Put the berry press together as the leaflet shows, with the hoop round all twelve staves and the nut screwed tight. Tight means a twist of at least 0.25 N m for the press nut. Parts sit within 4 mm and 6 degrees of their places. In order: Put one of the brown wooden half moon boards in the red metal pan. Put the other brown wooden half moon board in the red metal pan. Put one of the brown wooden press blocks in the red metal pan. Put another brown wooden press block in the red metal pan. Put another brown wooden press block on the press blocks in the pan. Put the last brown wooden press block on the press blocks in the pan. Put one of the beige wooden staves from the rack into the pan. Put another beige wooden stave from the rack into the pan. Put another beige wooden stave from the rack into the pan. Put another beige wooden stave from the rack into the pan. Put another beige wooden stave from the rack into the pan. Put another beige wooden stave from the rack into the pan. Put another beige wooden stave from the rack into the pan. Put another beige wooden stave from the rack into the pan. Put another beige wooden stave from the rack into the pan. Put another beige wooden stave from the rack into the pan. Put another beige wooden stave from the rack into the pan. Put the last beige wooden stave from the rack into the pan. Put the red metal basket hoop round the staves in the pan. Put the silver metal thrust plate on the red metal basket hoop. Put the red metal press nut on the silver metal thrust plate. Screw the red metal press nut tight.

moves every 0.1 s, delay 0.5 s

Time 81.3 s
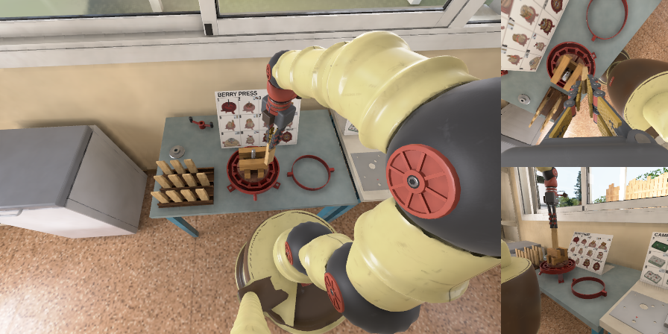C561 R523648354500600500573500431010e537527265

R491524502
R493516501
R496507501
hold
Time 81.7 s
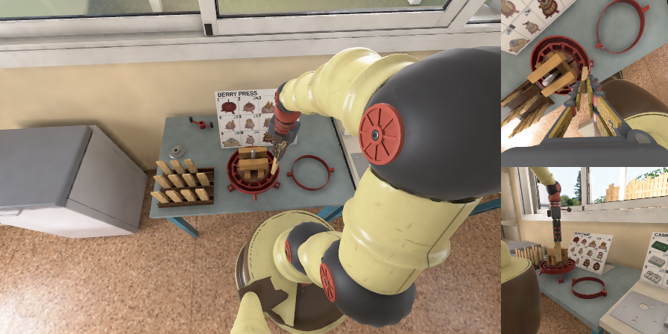C561 R527668354500600500588500452010e535530277

hold
R501499499
hold
hold
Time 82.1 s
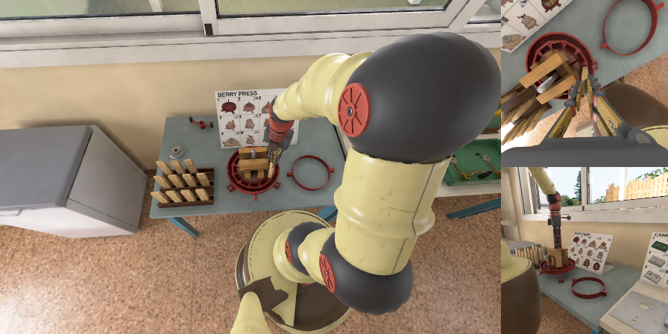C561 R524676355500600500588500453010e534532283

R501500500
R500502500
R500504500
R500504500
R501504499
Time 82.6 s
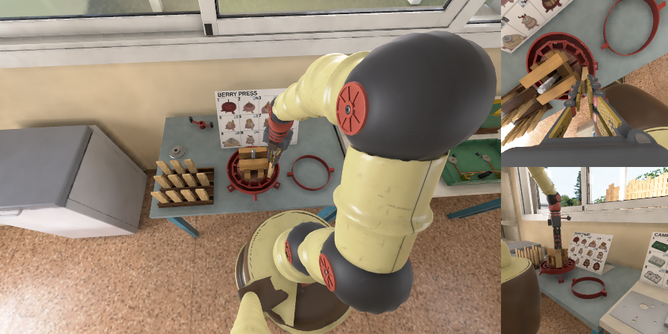C561 R524676355500600501588500453010e534532284

R501504499
R501504499
R501503499
R501501499
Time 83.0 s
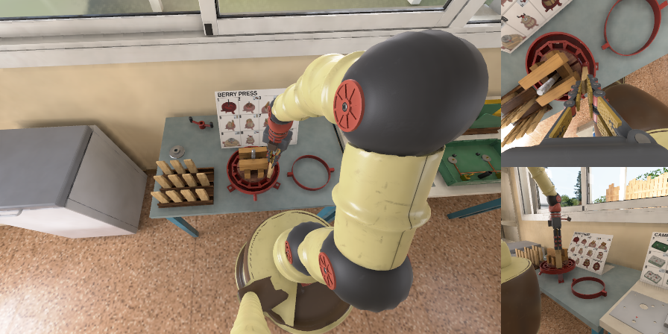C561 R523678356500600500588500453010e534533285

hold
hold
R501499499500500500514
R501499499500500500509
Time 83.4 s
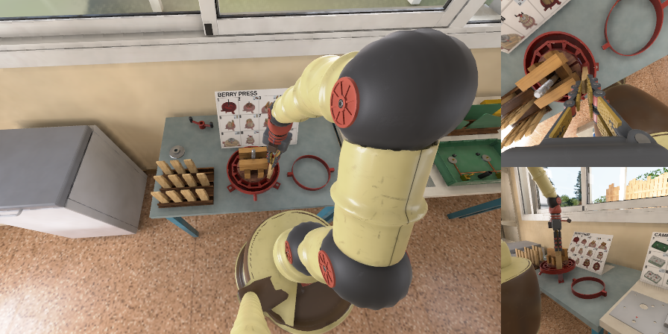C561 R523680356500600501588500453010e533534287

hold
hold
hold
hold
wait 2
